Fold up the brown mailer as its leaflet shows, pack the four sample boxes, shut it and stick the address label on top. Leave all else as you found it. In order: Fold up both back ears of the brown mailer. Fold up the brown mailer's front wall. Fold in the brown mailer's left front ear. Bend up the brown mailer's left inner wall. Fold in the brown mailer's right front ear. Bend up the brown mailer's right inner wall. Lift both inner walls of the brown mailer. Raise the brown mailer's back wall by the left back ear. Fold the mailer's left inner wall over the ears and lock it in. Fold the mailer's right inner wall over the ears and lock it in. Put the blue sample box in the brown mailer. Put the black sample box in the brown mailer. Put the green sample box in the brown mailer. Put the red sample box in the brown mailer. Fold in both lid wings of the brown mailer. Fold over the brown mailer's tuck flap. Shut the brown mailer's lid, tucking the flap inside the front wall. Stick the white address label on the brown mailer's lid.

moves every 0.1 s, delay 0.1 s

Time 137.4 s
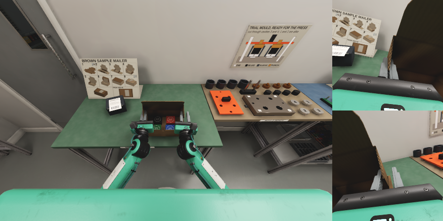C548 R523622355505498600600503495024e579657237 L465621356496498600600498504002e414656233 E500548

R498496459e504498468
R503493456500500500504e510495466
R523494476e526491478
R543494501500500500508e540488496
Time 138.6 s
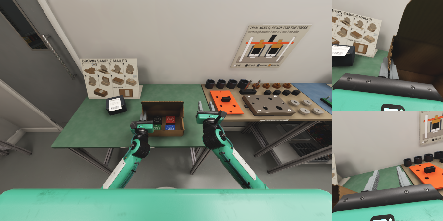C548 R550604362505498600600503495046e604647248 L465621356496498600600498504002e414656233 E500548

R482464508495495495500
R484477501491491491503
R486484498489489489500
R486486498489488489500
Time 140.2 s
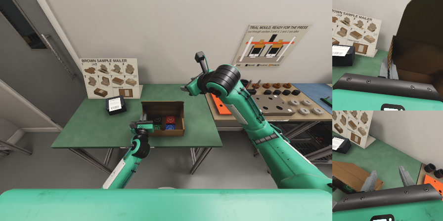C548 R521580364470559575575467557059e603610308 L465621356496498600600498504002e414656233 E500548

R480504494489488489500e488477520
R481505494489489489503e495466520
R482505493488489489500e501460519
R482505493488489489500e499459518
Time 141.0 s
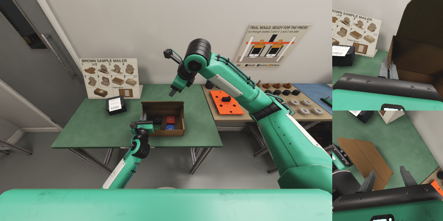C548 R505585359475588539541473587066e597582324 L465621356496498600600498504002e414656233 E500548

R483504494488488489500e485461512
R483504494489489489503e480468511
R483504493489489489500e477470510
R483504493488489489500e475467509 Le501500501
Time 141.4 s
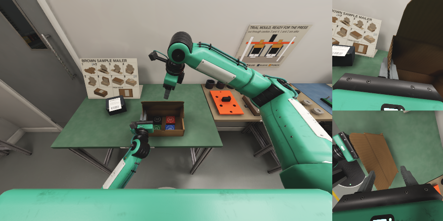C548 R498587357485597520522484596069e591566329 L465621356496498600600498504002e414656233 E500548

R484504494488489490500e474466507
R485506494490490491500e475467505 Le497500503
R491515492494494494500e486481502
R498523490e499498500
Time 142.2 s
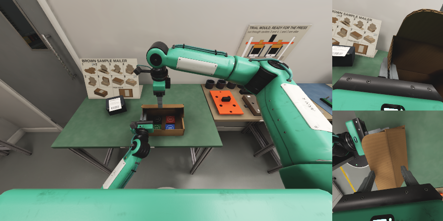C548 R490598350500600498502502600070e580553333 L465621357495498600600498505002e414656234 E500548

R500524501509501500500
R500521505511501500500
R501516508514501500500
R501512510515500500500
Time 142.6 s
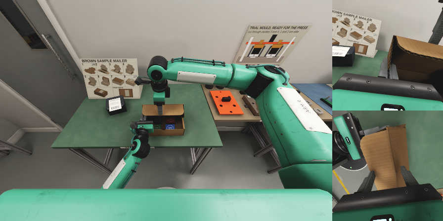C548 R490606349500600506502494600069e581556332 L465621356495498600600498505002e414656233 E500548

R501508510514500500500
R501503508513500500500
R501495499
R500487490502501500500
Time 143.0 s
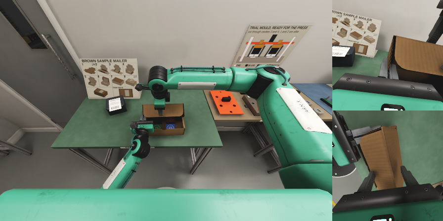C548 R490611353501597526502474597069e582556332 L465621356495498600600499505002e414656233 E500548

R500482486499501500500
R499483486498500500500
R500489490
hold
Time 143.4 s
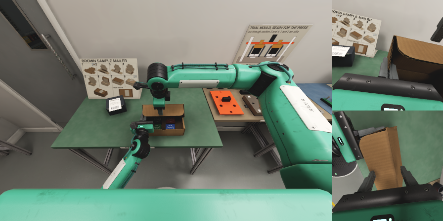C548 R490605348501597526502474597068e582553332 L465621356496498600600498504002e414656233 E500548

hold
R500499500500500500487
hold
hold
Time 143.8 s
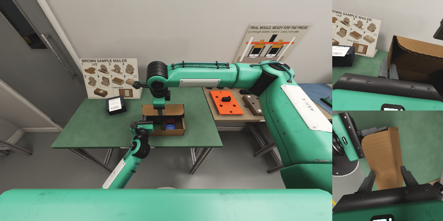C548 R490604347501597526502474597069e582553332 L465621356496498600600498504002e414656233 E500548

R500500499
hold
hold
L500500499499501499522
hold
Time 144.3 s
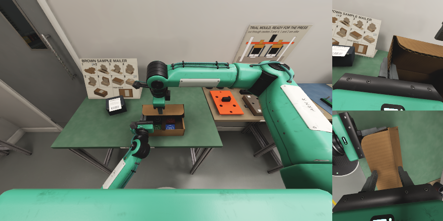C548 R490604348501597525502475597055e582553332 L465621356496498600600498504002e414656233 E500548

hold
hold
hold
L501499491
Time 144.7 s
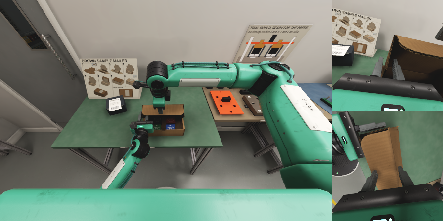C548 R490604347501597525502475597055e582553332 L465622356497499600600497503024e413656233 E500548

L501500480
L501498465
L501493454e496496462
L489487459e485493468
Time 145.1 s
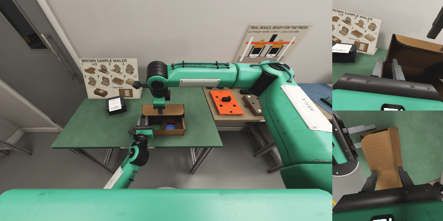C548 R490604347501597525502475597055e582553332 L465621345497499600600497503024e413656225 E500548

L468481475501499500497e468489483
Re500498500 L463482495498503502500
L475489511494509505500e443482529
R499503498501499500500 L486494519491513507500
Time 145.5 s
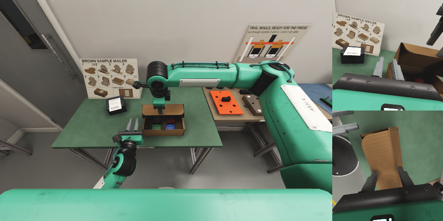C548 R490604348501597526502474597055e582553332 L456616337498500600600498502021e400651218 E500548

R497508494501498500491 L489496521490514507500
R497510490500498500500 L491495520490514507500
R499512488 L492497520489514507496
R500513489 L494498521489515508500
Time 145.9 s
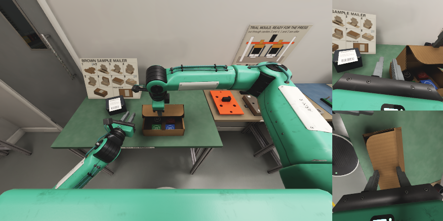C548 R489606345500597526500474597046e581554332 L450613346517515597598507482021e375639235 E500548

R501515490 L496499523489515508495
R501517492 L499501524489514507500
R501516492 L502502524489514507500
R502512493 L504502524489515508500
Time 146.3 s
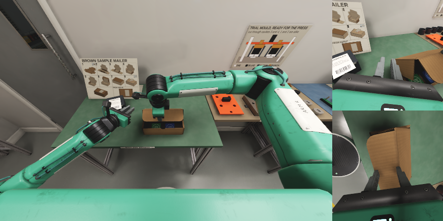C548 R489612341500596526500474596046e581557332 L448613357535534587590513458016e358620253 E500548

R502506496 L506503523490515508496
R502503499 L508504522490514507500
Re502498499 L510505521489514507500
L512505521489515507500
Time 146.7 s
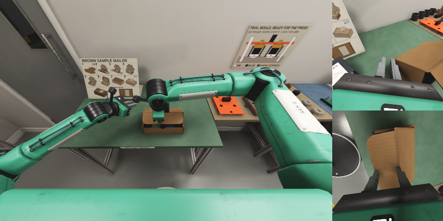C548 R489614340500596526500474596046e581559332 L450615367547551572578514439012e354606268 E500548

L513506521489515507497
L514506519489514507500
L516507517489514508500
L518507515490514508500
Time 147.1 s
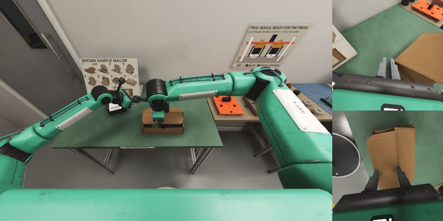C548 R489614339500597526500474597046e581558332 L455618376554566552562510422009e358600283 E500548

L520508513490514507500
L522508511490514507500
L523509508490514508503
L524509504490514508503
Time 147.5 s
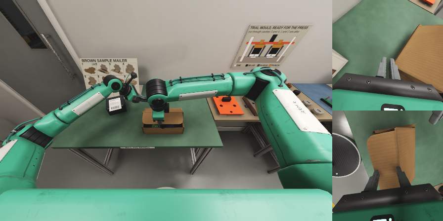C548 R489614339500597526500474597046e581558332 L463622382555578529544503410009e369598298 E500548

L524509501490514508497
L525509499490514508500
L525509497490514508490
L525509495489514507500
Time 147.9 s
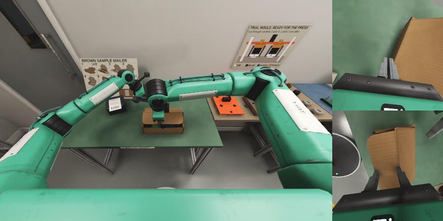C548 R489614339500597526500474597046e581558332 L473626383549587506524492403000e383596310 E500548

L525509494489514507500
L524509495490513508500
L524509495491513508500
L518505496493510506500
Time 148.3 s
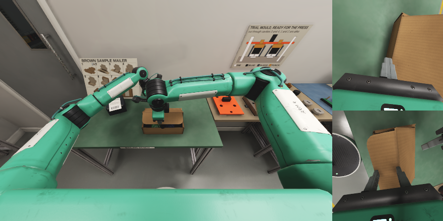C548 R489614339500597526500474597046e581558332 L483630381539590483506479403000e399593320 E500548

hold
hold
L499499498500500500500
hold
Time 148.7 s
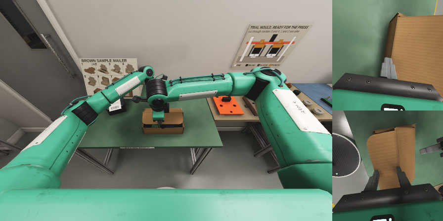C548 R489615339500597526500474597046e581558332 L486631380534591476500474403000e406591324 E500548

hold
L499507500
L498520501e502506498
R500502505501500500500 L498525499e501508497
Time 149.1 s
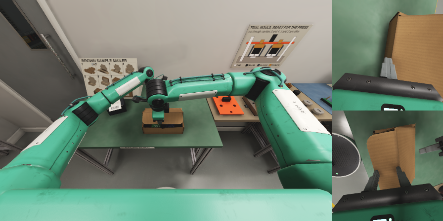C548 R489615339500597526500474597046e581558332 L486634380534591475500474404000e407592324 E500548

R499505514502500500504 L499520496
R498508517502500500500 L499512495
R499512517503500500504
R499516517504500500500
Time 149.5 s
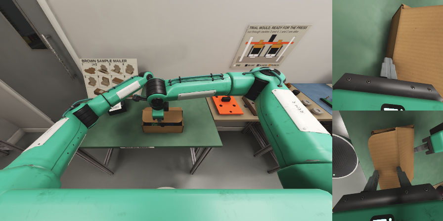C548 R488615343500596529499471596049e580559333 L485639382535591478501476403000e406594324 E500548

R499518518504500500500
R499518519505501500500
R499518518506501500500
R499521516506500500500
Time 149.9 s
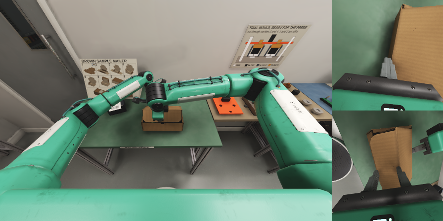C548 R488617345500593536499464593047e579559333 L484639384535592480502477403000e406594324 E500548

R499525513505500500500e501508500
R498499501499500500500e500499500 L498500500500500500500
Re502499500
R498498503496499500496
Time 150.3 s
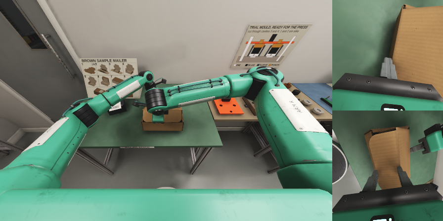C548 R488616345500590543500457590052e579558333 L485639385535592482503480402000e406593323 E500548

hold
hold
R501501501505501500500
R501500501511502500500
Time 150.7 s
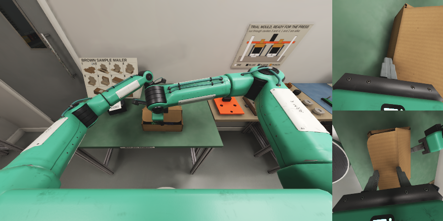C548 R488616345500591541499459591047e579558332 L484639384535592481503479402000e406593323 E500548

R501498501512501500500
R501497501510501500503
R501496503505500500500
R501497504500500500511
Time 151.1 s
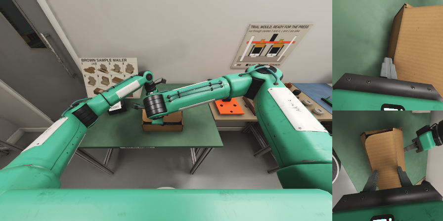C548 R488615345500584555501445584051e577557332 L484639383535592481503478402000e406593323 E500548

R501498506493500500500
R500500505488500500506
R500502504484500500500
R500504503483500500500
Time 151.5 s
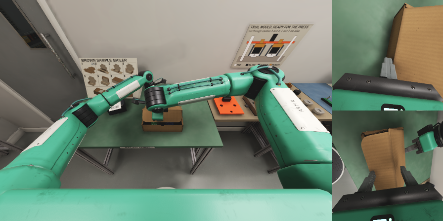C548 R488615347501590544501456590068e579557332 L484639383535592480503478402000e406593323 E500548

R500504502482500501500 L501499499
R500504501483500501500
R500503500490500501500
R500501500497500500500
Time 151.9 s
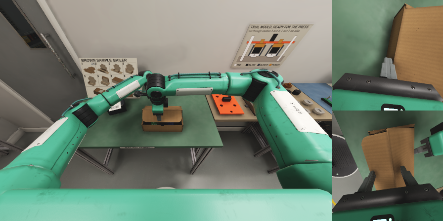C548 R488617348500598520501480598068e580560332 L485639383535592480502478402000e406593323 E500548

hold
hold
R500502501503500500500
R499504502505500500486
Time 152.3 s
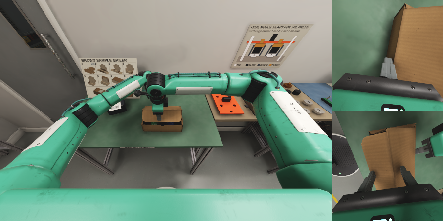C548 R488617349500598520501480598068e580561332 L485639383535592480503478402000e406593323 E500548

R499505504507500500500
R499505505507500500500
R500506506507500500500
R500506507508500500496
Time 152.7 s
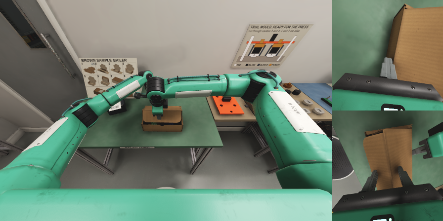C548 R488619351500596528501472596054e579561332 L485639384535592480503478402000e406593323 E500548

R500505506508500500500
R500505506507500500494
R500508503508500500496
R501512500508500500500e498504500
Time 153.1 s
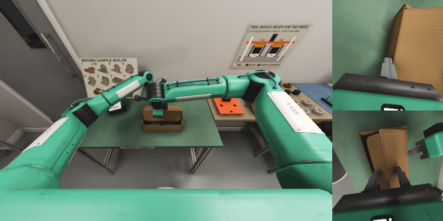C548 R488621353500592538501462592045e579561332 L484639384535592481503478402000e406593323 E500548

R501515497508500500500e498505500
R500515496507500500500
R500516496506500500500
R501514496503500500516
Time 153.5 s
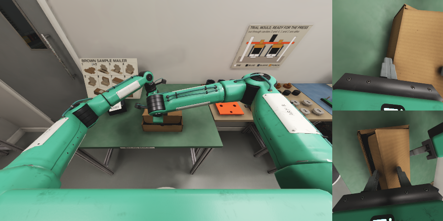C548 R487628351500588547501453588048e578564332 L484640384535592481503478402000e406594323 E500548

R501510488496500500500
R501503480489500500500
R500503480485500500500
R500509485484500500500
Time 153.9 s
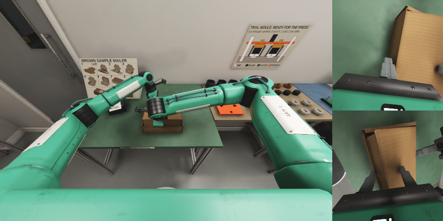C548 R488631346500592540501460592064e578567332 L485640383535592480502478402000e406594322 E500548

R500512490483500500500
R500512492483500500506 L499498500
R500510494484500501500 L497490504
R500508496485500501500e500508499 L492480506
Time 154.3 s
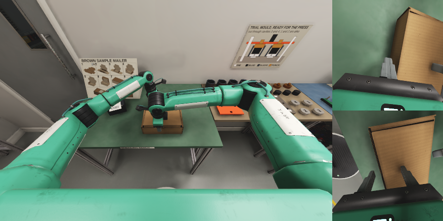C548 R488635343500598517501483598070e579571331 L484639384535592480503478402000e406593322 E500548

R500506498489500500500 L484471502505501503500
R500504499493500500500 L476468494509503506500
L474469490511503508500
R500499499 L476472490511503508500
